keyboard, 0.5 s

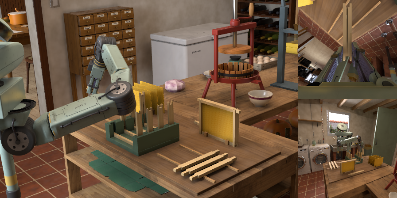R -275 549 1855, -34 86 37, -17 33 -93, 23. Base. Camera 1583, -2 31 95, 100 5 0

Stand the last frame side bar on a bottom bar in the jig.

> d50 r34 s75 i3 e17 j23 x23
